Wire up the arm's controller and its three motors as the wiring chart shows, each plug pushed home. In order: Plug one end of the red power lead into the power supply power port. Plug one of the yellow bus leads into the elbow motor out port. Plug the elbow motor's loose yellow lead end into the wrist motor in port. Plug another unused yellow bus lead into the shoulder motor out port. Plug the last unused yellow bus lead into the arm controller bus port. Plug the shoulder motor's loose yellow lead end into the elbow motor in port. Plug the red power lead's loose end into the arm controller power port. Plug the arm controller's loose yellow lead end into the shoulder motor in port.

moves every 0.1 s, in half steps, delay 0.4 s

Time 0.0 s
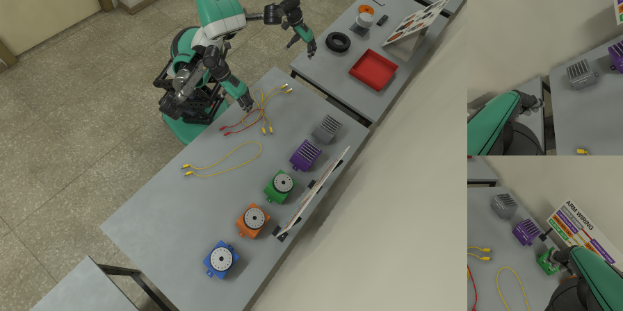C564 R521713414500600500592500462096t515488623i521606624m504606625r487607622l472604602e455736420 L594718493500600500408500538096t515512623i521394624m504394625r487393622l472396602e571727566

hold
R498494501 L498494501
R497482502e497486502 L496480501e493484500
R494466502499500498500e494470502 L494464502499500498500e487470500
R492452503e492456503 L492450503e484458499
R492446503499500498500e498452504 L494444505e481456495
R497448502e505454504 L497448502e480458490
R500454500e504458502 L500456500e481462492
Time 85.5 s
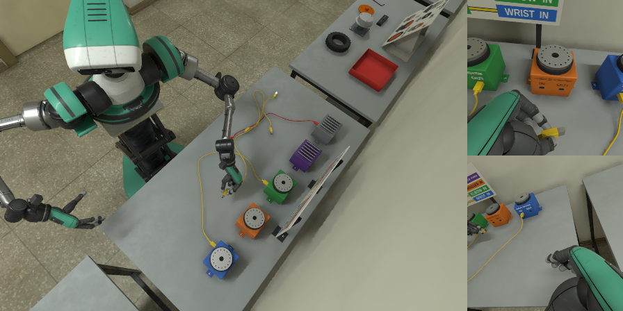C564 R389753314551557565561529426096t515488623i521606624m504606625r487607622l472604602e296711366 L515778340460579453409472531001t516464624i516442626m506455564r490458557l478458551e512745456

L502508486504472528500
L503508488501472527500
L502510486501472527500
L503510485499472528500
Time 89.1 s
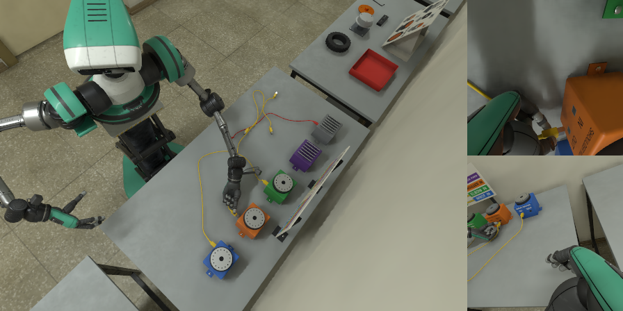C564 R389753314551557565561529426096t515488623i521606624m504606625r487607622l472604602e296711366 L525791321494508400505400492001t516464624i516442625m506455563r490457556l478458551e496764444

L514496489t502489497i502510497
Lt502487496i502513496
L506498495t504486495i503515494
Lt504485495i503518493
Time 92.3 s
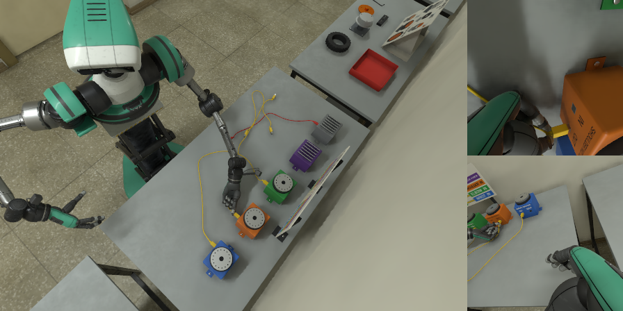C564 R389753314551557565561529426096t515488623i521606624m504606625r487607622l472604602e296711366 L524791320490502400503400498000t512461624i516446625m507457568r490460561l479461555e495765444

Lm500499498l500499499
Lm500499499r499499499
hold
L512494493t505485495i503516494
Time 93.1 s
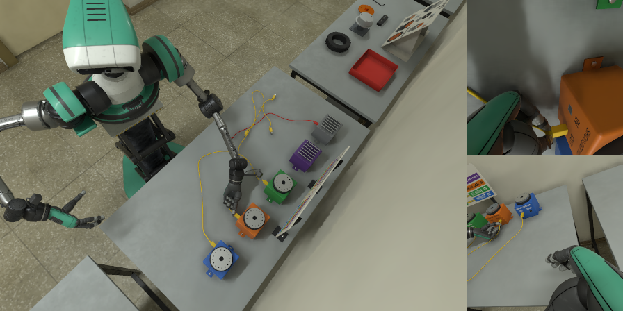C564 R388753314551557565561529426096t515488623i521606624m504606625r487607622l472604602e296711366 L525791319490503401503400497000t512460623i516446625m507455563r490458556l478459551e495764442

L508498537t501508500i499492500m499500505
L511490560t500504500i499495500r500500502l500500502
L506472574502500499500i500495500
L501454580507504492500i500498500
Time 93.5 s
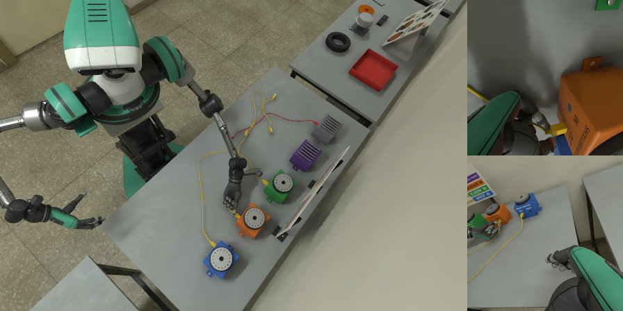C564 R389753314551557565561530426096t515488623i521606624m504606625r487607622l472604602e296711366 L525790319491502400503400498007t515468624i516438625m507456571r490459562l479461556e495764444

L502444584516510485500
L511448587523516477500i500501500
L527462591523518475500
L537476595523518475500e533450566
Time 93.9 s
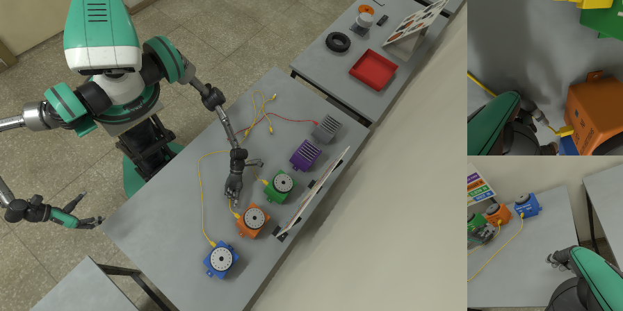C564 R389753314551557565561529426096t515488623i521606624m504606625r487607622l472604602e296711366 L527788330491502400502400498014t515473624i515432625m506456574r490459565l479461559e497765454

L544484597525516473500
L546484596524516472500
L546486596524516472500
L545486594522516473500
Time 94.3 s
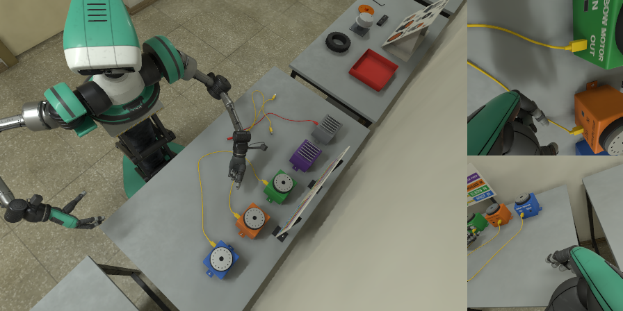C564 R389753314551557565561529426096t515488623i521606624m504606625r487607622l472604602e296711366 L530778350483519403486402483015t515474624i515433625m506456574r490459566l478461559e504759468

L545486594521516471500
L545490594521516469500
L543490593520516470500
L542494594520516470500
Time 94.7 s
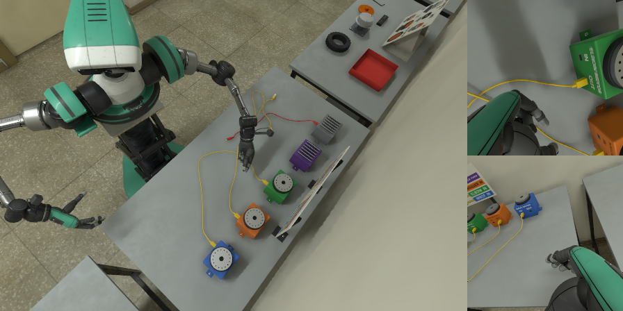C564 R389753314551557565561529426096t515488623i521606624m504606625r487607622l472604602e296711366 L538776369479538410465411470015t515474624i515433625m506456574r490459566l479461559e508749482

L543498596518514468500
L543504596518514468500
L541508592517516469500
L539508591516516468500e484346522
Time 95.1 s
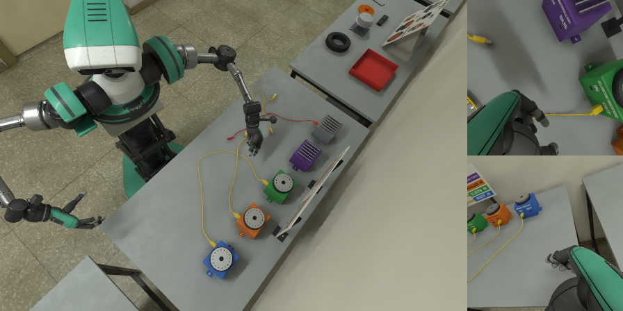C564 R389753314551557565561529426096t515488623i521606624m504606625r487607622l472604602e296711366 L547775389479555419444425464015t515474624i515433625m506456574r490459566l479461559e509737495

L541508592516514468500e479364506
L541506597514514466500e472396504
L541508597514514466500e472420504
L540512595512514466500
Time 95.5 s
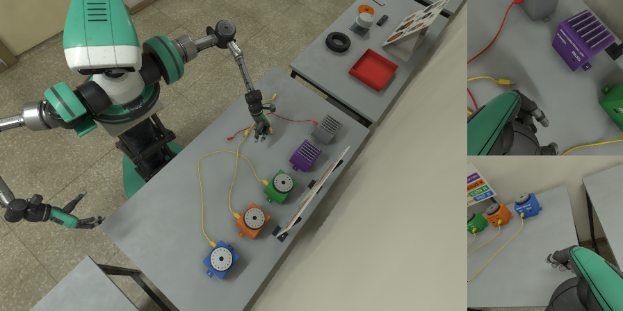C564 R389753314551557565561529426096t515488623i521606624m504606625r487607622l472604602e296711366 L556777408485568429426445463015t515474624i515433625m506456574r490459566l479461559e507713506

L541514590512514466500
L538524576510514467500
L533536550509514465500
L525546519508512468500
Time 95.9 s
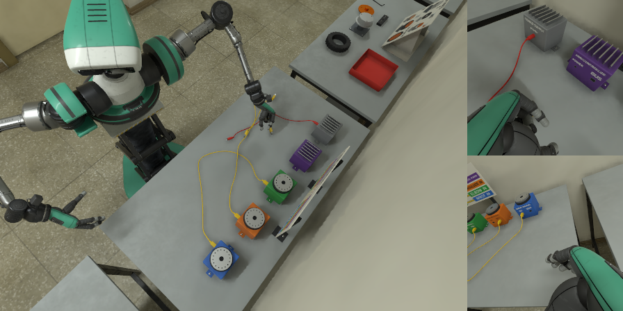C564 R389753314551557565561529426096t515488623i521606624m504606625r487607622l472604602e296711366 L565779428496577437412467467015t515474624i515433625m506456574r490459566l479461559e502690508

L514546492505508476500
L508534481502504486500
L502516486502502493500
hold
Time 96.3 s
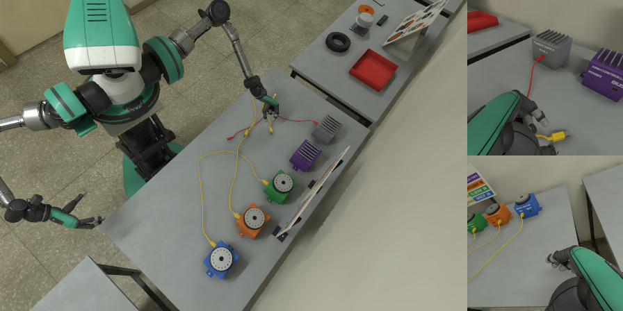C564 R389753314551557565561529426096t515488623i521606624m504606625r487607622l472604602e296711366 L572785441508581442404491475015t515474624i515433625m506456574r490459566l479461559e498691512

L500498500
hold
hold
Le496506505
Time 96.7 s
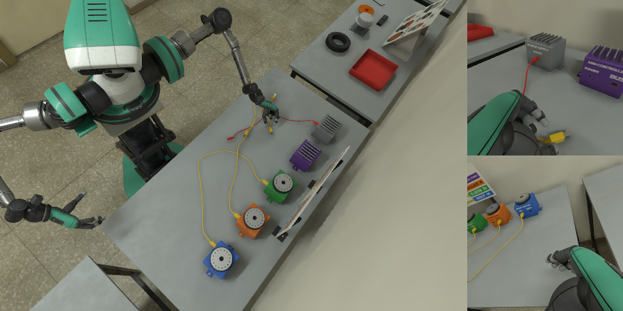C564 R389753314551557565561529426096t515488623i521606624m504606625r487607622l472604602e296711366 L574790439513581443402500478015t515474624i515433625m506456574r490459566l479461559e500701513

Le493514510
Le493522510
Le491520512
Le490518513
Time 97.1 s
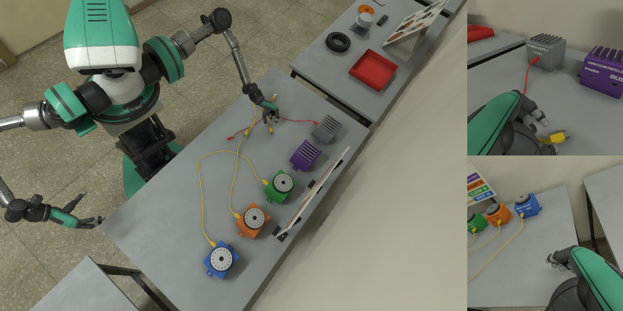C564 R389753314551557565561529426096t515488623i521606624m504606625r487607622l472604602e296711366 L574790439513582444403500478015t515474624i515433625m506456574r490459566l479461559e500701513

hold
Le493518508
Le490520513
Le488522514
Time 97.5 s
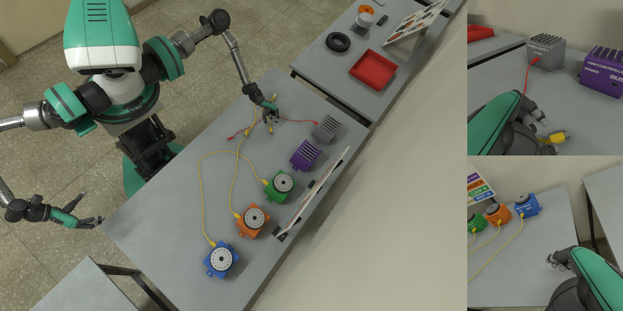C564 R389753314551557565561529426096t515488623i521606624m504606625r487607622l472604602e296711366 L574790439513581443403500478015t515474624i515433625m506456574r490459566l479461559e499705515

Le492518509
Le492520509
Le492522509
Le492520509
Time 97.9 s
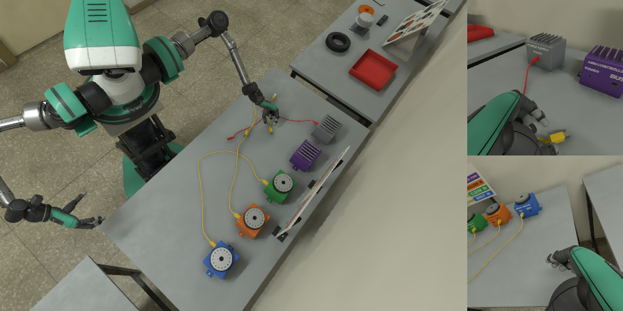C564 R389753314551557565561529426096t515488623i521606624m504606625r487607622l472604602e296711366 L574790439513581444403500478015t515474624i515433625m506456574r490459566l479461559e497708517

Le492522509
Re498504501 Le487526510
Le486528508
Le485532507
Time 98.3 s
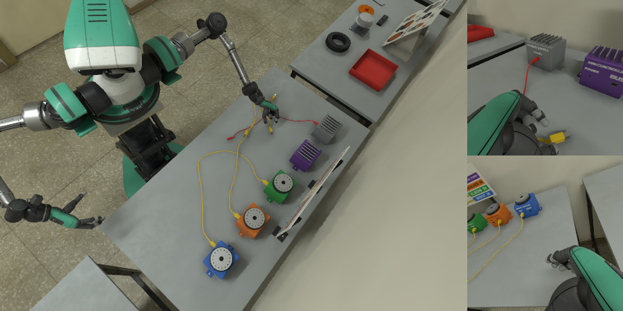C564 R389753314551557565561529426096t515488623i521606624m504606625r487607622l472604602e296711366 L574790439513581444403500478015t515474624i515433625m506456574r490459566l479461559e495712519

L500502503e485536507
Le482534509
Re500494500 Le482540506
Le478548504
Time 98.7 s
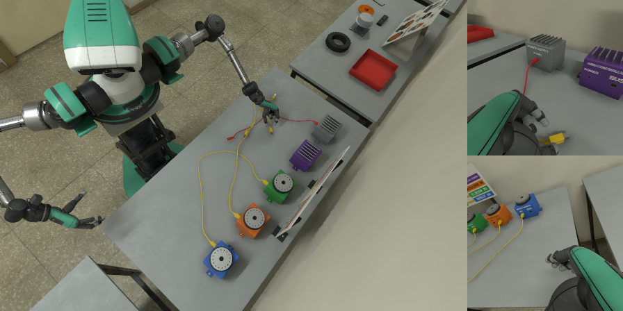C564 R389753314551557565561529426096t515488623i521606624m504606625r487607622l472604602e296712366 L574790439513581444403500478015t515474624i515433625m506456574r490459566l479461559e493717520

Le475550504
Le474556499
Le474562495
Le474558492
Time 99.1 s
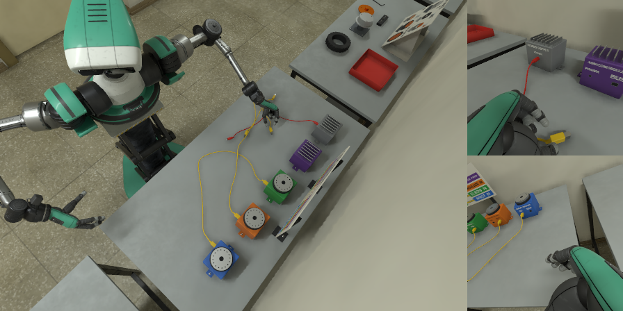C564 R389753314551557565561529426096t515488623i521606624m504606625r487607622l472604602e296712366 L574790439513582444403500478015t515474624i515433625m506456574r490459566l479461559e490725522

hold
L500500500
hold
hold
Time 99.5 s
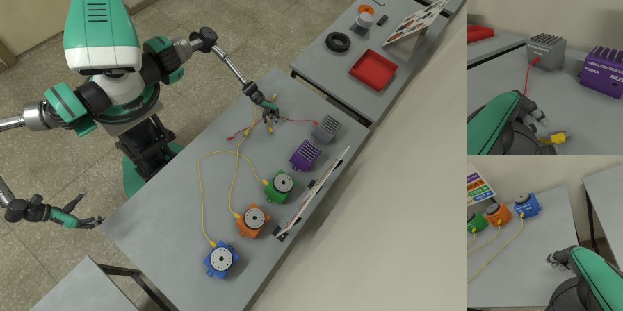C564 R389753314551557565561529426096t515488623i521606624m504606625r487607622l472604602e296711366 L574790439513582444403500478015t515474624i515433625m506456574r490459566l479461559e485736521

hold
L504508499e520468503
L506520495500502500500e538438501
L505530491501504502500e548430493
L505528486t500498500i499502500e545442486
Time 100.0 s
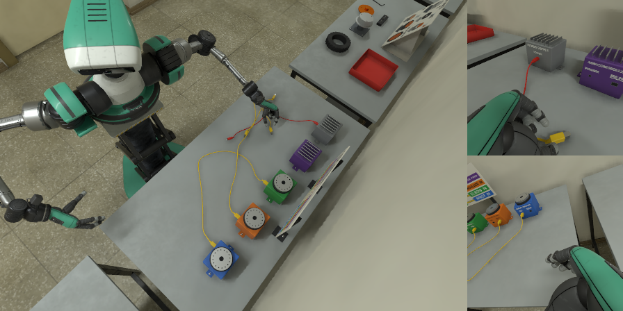C564 R389753314551557565561529426096t515488623i521606624m504606625r487607622l472604602e296711366 L574790439513582444403500478015t515474624i515433625m506456574r490459566l479461559e483740521

L504524489500502500500t500495500i500504500e538454484
L504518489i500505500e529470482
Lt500496500i500505500e517482489
Lt500496500i500505500
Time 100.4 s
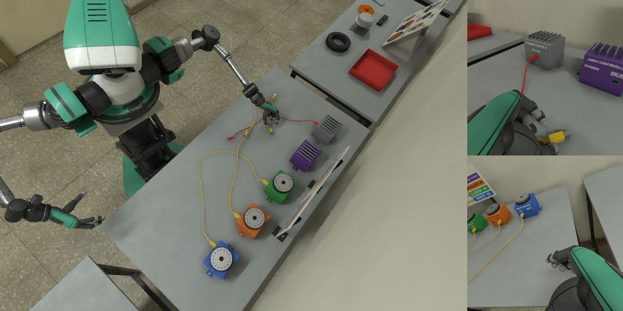C564 R389753314551557565561529426096t515488623i521606624m504606625r487607622l472604602e296711366 L575794438512582444402500479015t515474624i515433625m506456574r490459566l479461559e489731520

Li500505500
Lt499496500i501505500
Lt499495500i501505500
Lt499495500i501505500
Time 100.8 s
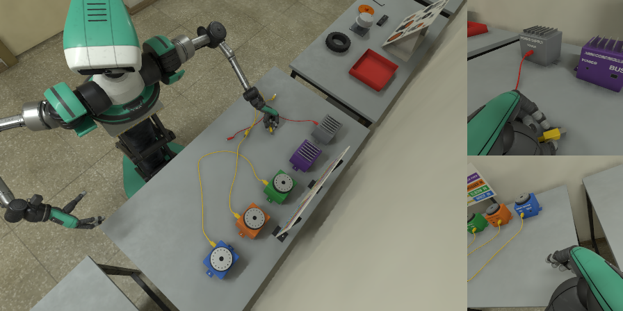C564 R389753314551557565561529426096t515488623i521606624m504606625r487607622l472604602e296711366 L576797436512582443402500480008t515469624i515437625m506456574r490459566l479461559e495724517

L500492500t499495498i500505498
L501478502501500502500t500489496i501511496m501500497r500500498l500500498
L503460500498498507500t501485494i502515493r500500497l501500497e498488504
L503450500497494512500t501491497i501509497m500500497e499476506
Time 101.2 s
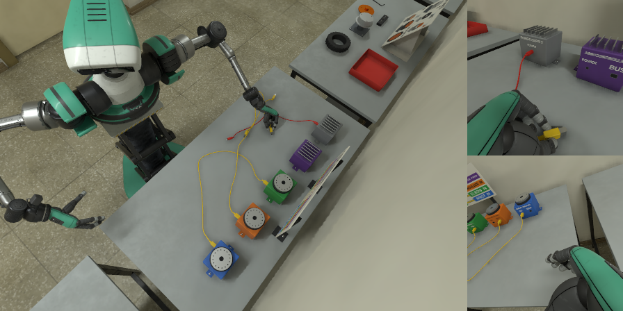C564 R389753314551557565561529426096t515488623i521606624m504606625r487607622l472604602e296711366 L575797436512582443402500480003t516467625i516442626m506456574r490459566l479461559e496723517

L502442499496490521500t501493498i501507498m500500497r500500497l501499497e501476504
L500438500495488526500t501492498i501507498m500500497r500500497
L502442499492488529500i501508497m500500497l500500498
L503448500492490526500t501490497i501510496m500500497r500499497l500500498
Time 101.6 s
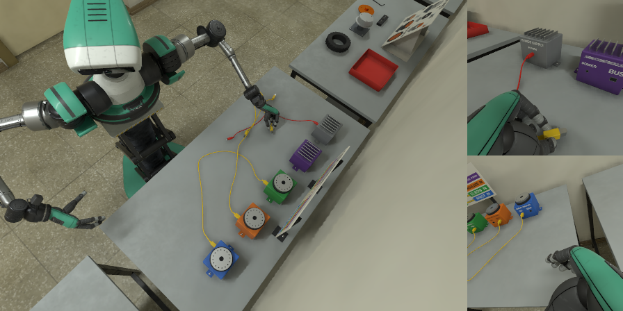C564 R389753314551557565561529426096t515488623i521606624m504606625r487607622l472604602e296711366 L576794436511582443402498479001t515465624i516444625m506456572r490459564l478461558e495722518

L503468500495494516500t502488496i502511495m500500497l500499498
Lt501493498i501506498m500500497r500499497l500499498
Lm500500497l500499498
L500500500500500500500i501507498r500499498
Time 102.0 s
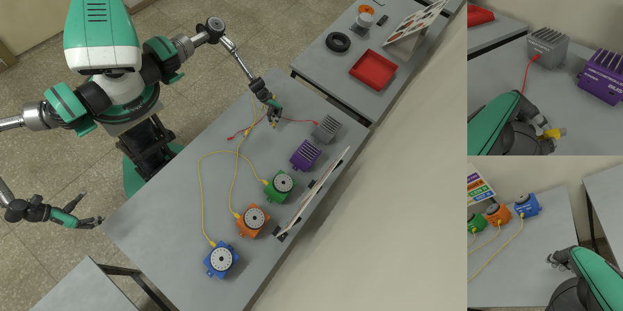C564 R389753314551557565561529426096t515488623i521606624m504606625r487607622l472604602e296711366 L575782436502580440406482472001t515466624i516443626m506456569r490459561l479460555e494719519

Lm500499498l500499499
B501505500
B505516499
B510531497
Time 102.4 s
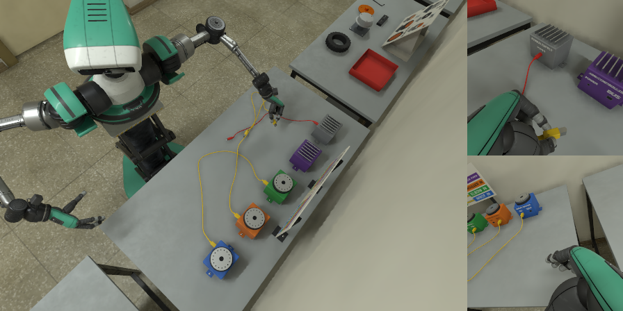C564 R389753314551557565561529426096t515488623i521606624m504606625r487607622l472604602e296711366 L576778436498579439408474470001t516465624i516443625m506456565r490458558l478459552e495719519

B514543495
B515548495
B514544496
B510532497
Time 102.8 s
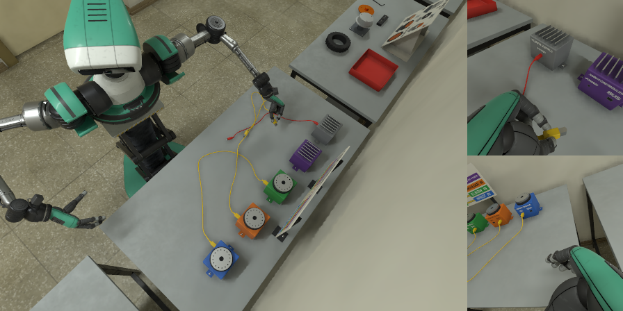C564 R390754315551556565561529426096t515488623i521606624m504606625r487607622l472604602e298711367 L577777437498579439408475470002t516466624i516443625m507455564r490458557l478458551e497719520

hold
L488488494
hold
hold
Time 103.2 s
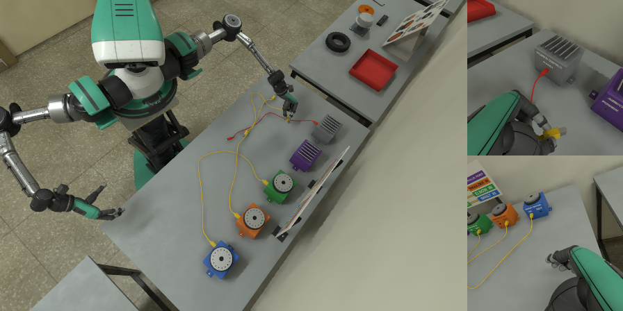C564 R408753323552557564560530425096t515488623i521606624m504606625r487607622l472604602e314711376 L596779443497579438408473471002t516466624i516443625m507455564r490458557l478458551e515719526

hold
hold
hold
hold
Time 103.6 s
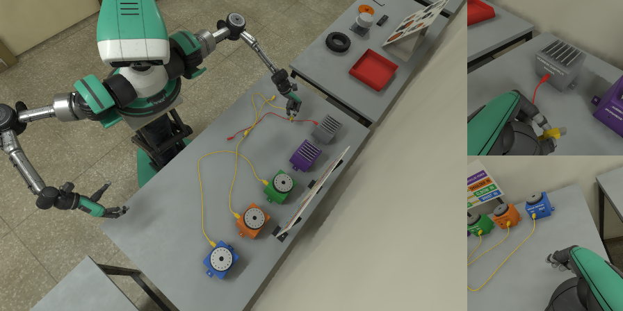C564 R409754324552556564560529425096t515488623i521606624m504606625r487607622l472604602e317711378 L597777443497579439408474471002t516466624i516443625m507455564r490458557l478458551e519719527

hold
hold
hold
L497500490495494514500
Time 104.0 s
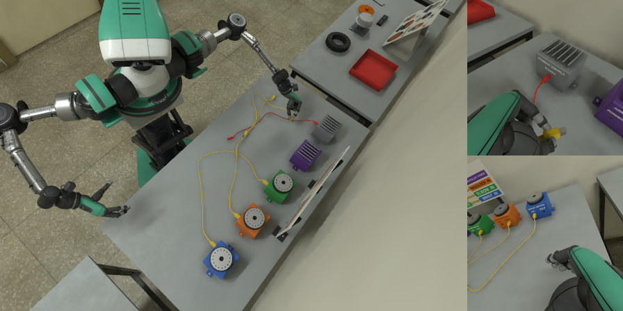C564 R410753325552557564560529425096t515488623i521606624m504606625r487607622l472604602e318711378 L599778444497579439408474471002t516466624i516443625m507455564r490458557l478458551e519719528

L493496478492488526500
L487494467488484534500
L485496464488484534500t502493498
L484498459487486533500
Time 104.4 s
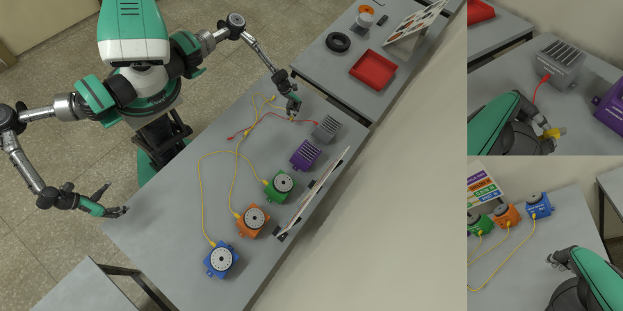C564 R410753324552557564560529425096t515488623i521606624m504606625r487607622l472604602e317711378 L598778443497579439408474471002t516466624i516443625m507455564r490458557l478458551e519719527

L486498458487486533500
L483500458484484532500
L482504456484484532500
L482508456483484531500
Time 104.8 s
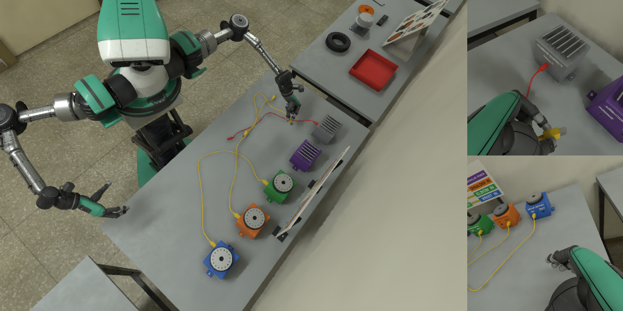C564 R410753324552557564560529425096t515488623i521606624m504606625r487607622l472604602e317711378 L596777439489574433417457466002t516466624i516443625m507455564r490458557l478458551e523717523

L482510456483486531500
L483514458482484532500
L482518456480484530500
L483522458479484529500
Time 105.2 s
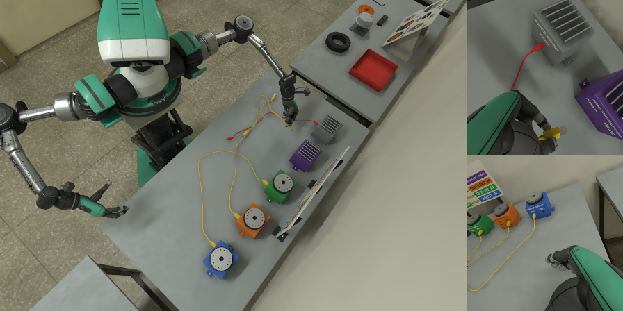C564 R410753324552557564560529425096t515488623i521606624m504606625r487607622l472604602e318711378 L592777429480561424435434463002t516466624i516443625m507455564r490458557l478458551e528715518

L487524460479486529500t501492498i502509497
L494526462479486529500t501490497i502511496
L499526463478484527500t501488496i502512495r500499499
L506526468478484527500t501486496i502514495m500500499
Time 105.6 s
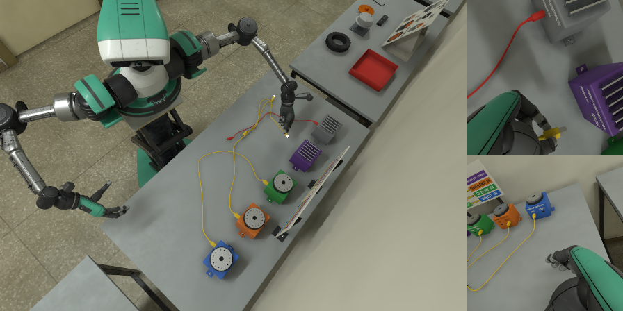C564 R410753324552557564560529425096t515488623i521606624m504606625r487607622l472604602e318711378 L588779419477546414455417467002t516466624i516443625m507455564r490458557l478458551e532713513

L511524474477484525500t501485494i502515494
L514522479477484525500t502484494i503516494
L515520481477484523500t501483494e509528475
L521520481482488516500e508532474
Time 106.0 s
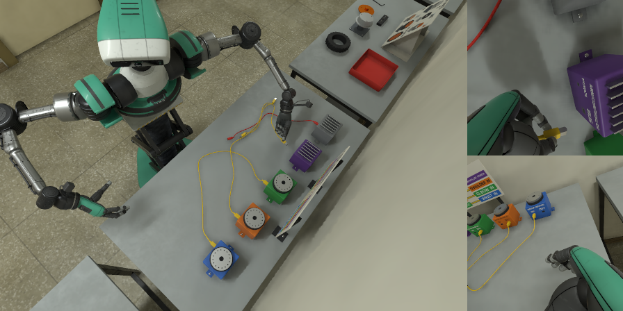C564 R410753324552557564560529425096t515488623i521606624m504606625r487607622l472604602e318711378 L587784411479529406476406477001t516466624i516444625m507455564r490458556l478458551e536713507

L522520483e510526470
L515512486497498502500t501487496i501515495e505518481
L505504494t500492498i500510497e502508493
Lt500493498i500508497
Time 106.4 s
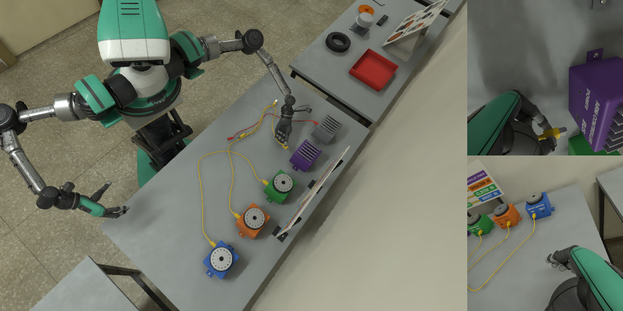C564 R410753324552557564560529425096t515488623i521606624m504606625r487607622l472604602e318711378 L589787406485512402493401489001t516465624i517443625m507455563r490457556l478458551e538717501

Li501509497
Lm500500501
hold
Le496508505
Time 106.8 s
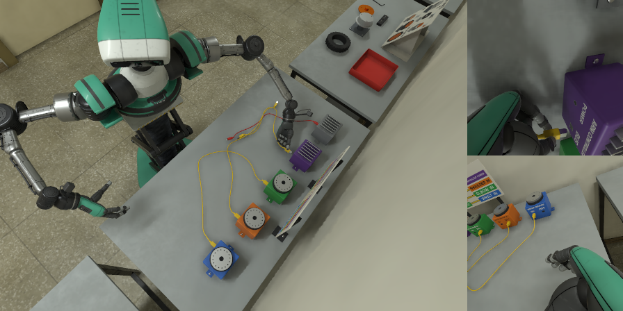C564 R410754324552557564560530425096t515488623i521606624m504606625r487607622l472604602e318711378 L593791403489505401499400495001t515465624i517443626m507455563r490457556l478458551e540721497

Le493518508
Le493522508
Le493522508
Le493524508
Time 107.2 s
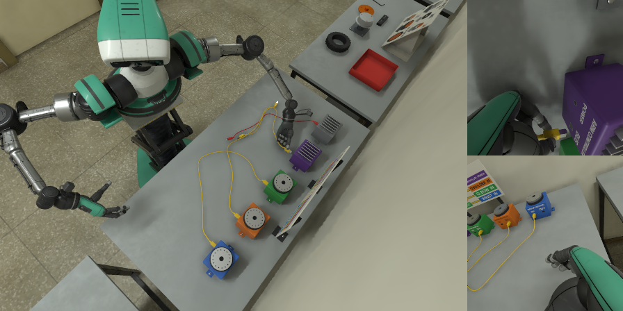C564 R410753324552557564560529425096t515488623i521606624m504606625r487607622l472604602e318711378 L593790403489505401499400495002t515465624i516443626m507455563r490457556l478458551e540721497

Le492524509
Le492526506
Le492526506
Le491526505
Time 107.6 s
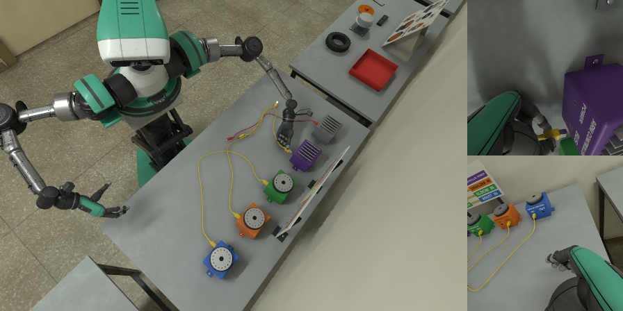C564 R410753324552557564560529425096t515488623i521606624m504606625r487607622l472604602e317711378 L593790403489506401499400495002t515465624i516443626m507455563r490457556l478458551e538725498

Le491528505
Le488530504
Le487534503
Le486536501
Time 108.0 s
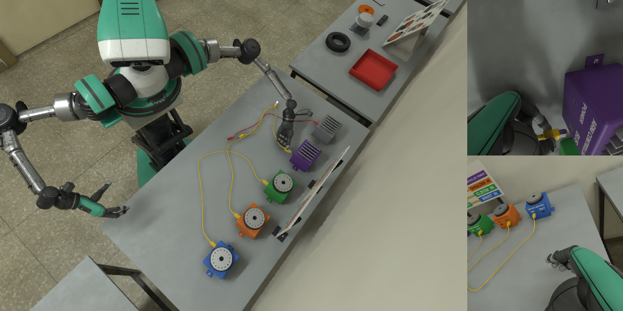C564 R410753324552557564560529425096t515488623i521606624m504606625r487607622l472604602e317711378 L593790403489506401499400494002t515465624i516443626m507455563r490457556l478458551e537730500

Le484538499
Le482542496
Le481544492
Le479548489
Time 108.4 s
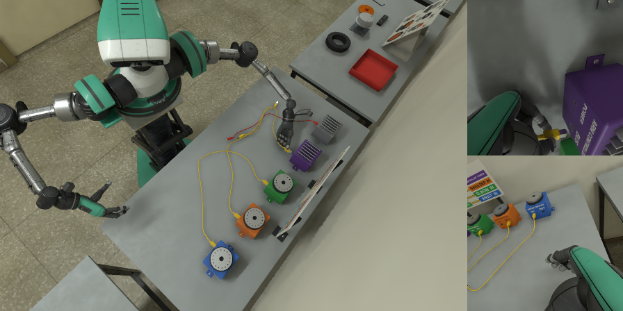C564 R410753324552557564560529425096t515488623i521606624m504606625r487607622l472604602e318711378 L593790403489506401499400494002t515465624i516443626m507455563r490457556l478458551e534736501

Le478552484
Lt501491498r500500501e476552478
Le474552472
Lt501492498e472552466
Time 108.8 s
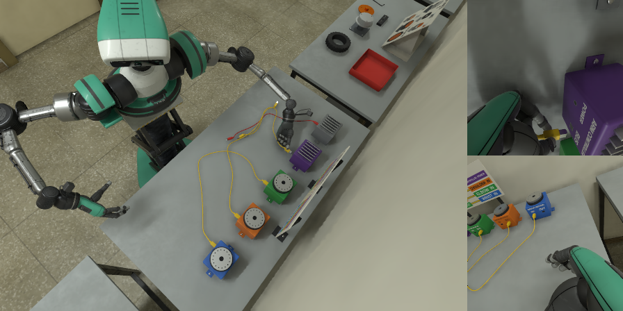C564 R410753324552557564560529425096t515488623i521606624m504606625r487607622l472604602e317711378 L593790403489506401499400494002t515465624i516443626m507455563r490457556l478458551e531744500

Lt501491498i501510497e472552461
Lt502489497i502512496r500500499e474546457
Lt501487496i502514495e482532466
Lt502485495i503516494m500500499
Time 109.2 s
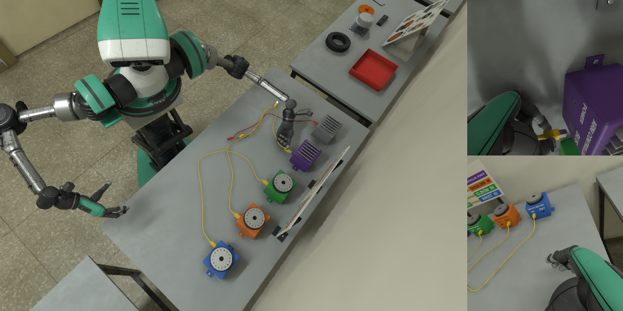C564 R410753324552557564560529425096t515488623i521606624m504606625r487607622l472604602e317711378 L593790403489506401499400495002t515465624i516443626m507455563r490457557l478458551e526754496

Lt501487496i502514495
Lt501491497i501509497
Li501509497
Lm500500501
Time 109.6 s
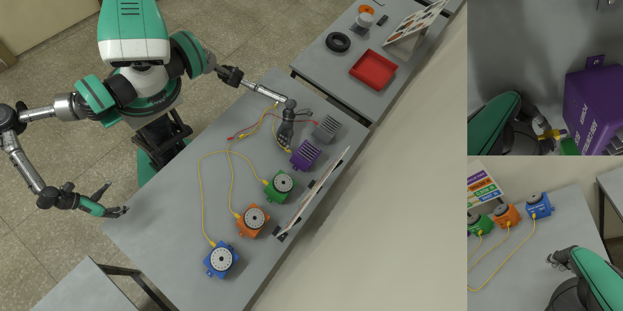C564 R410753324552557564560529425096t515488623i521606624m504606625r487607622l472604602e318711378 L593791403489505401499400495001t515465625i516443626m507455563r490457556l478458551e521763488

L502498499501496504500t502489497i502511496
L504498499503492513500
L507498500505490516500m500500499
L507500500505490516500
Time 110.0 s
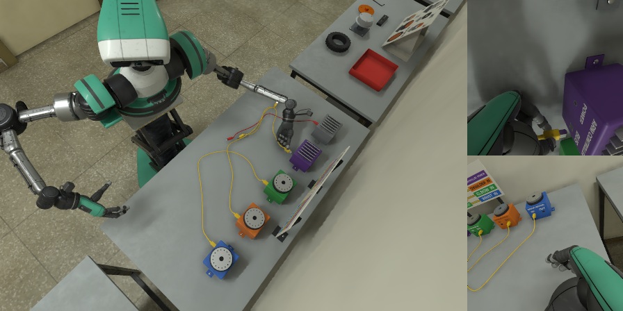C564 R410753324552557564560529425096t515488623i521606624m504606625r487607622l472604602e318711378 L593790403489506401499400495002t514465624i516443626m507455563r490457556l478458551e521763488

L504500499504492512500
hold
hold
L500500500
